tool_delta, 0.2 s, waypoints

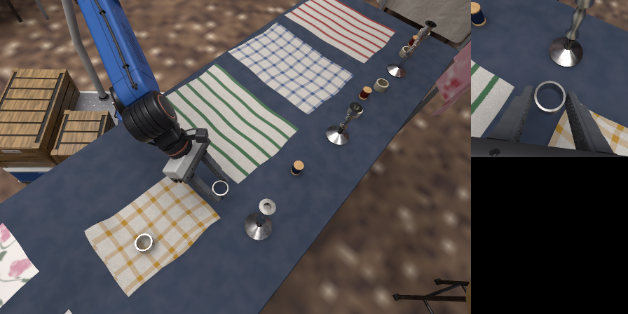R 5 710 310, 55 80 -23, -38 0 -92, 50. Camera 791, 6 87 50, 100 -7 0

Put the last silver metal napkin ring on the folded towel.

R441581477496499504490
